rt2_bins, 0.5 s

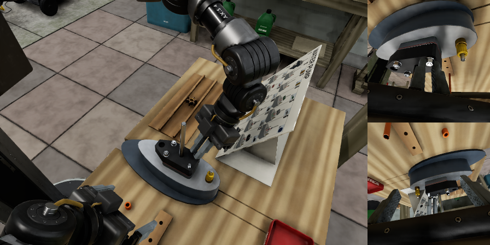R 466 -7 992, 17 56 -81, -96 29 0, 110. L 551 200 947, -32 -35 -88, 74 -67 0, 12. Base. Camera 602 -128 1468, -18 61 -77, 94 34 5

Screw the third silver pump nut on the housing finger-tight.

0 128 128 128 128 128 128 1 128 128 128 128 128 52 255 128 128 128
